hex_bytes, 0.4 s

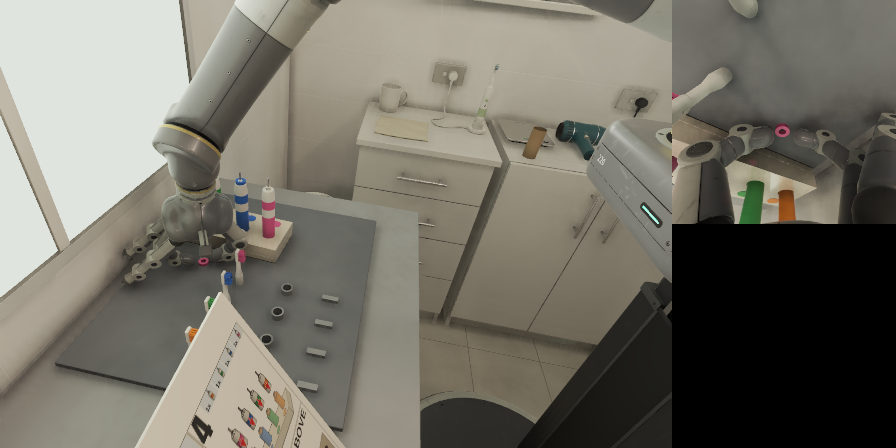R -209 506 555, -11 98 18, -94 -4 -33, 24, tips 0 -25 158, 30 123 159, 0 22 160, -30 123 159. Base. Camera 523, 6 58 81, 100 -10 0

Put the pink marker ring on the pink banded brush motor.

800800800800800800E8D80083C8028008008008007BF801800800800800800800
